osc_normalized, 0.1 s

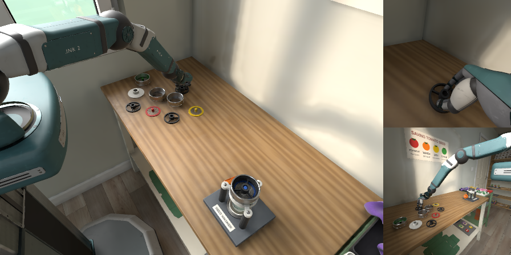R 633 446 16, -6 32 -94, 98 21 1, 15, tips 15 26 124, 15 68 125, 7 44 70. Camera 259 -436 718, 30 62 -72, 90 -43 0

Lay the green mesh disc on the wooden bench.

[-0.003, 0.000, 0.028, 0.000, 0.000, 0.000, 0.77, 0.000, 0.000, 0.000, 0.000, 0.000, 0.000, 0.000, 0.000, 0.000]
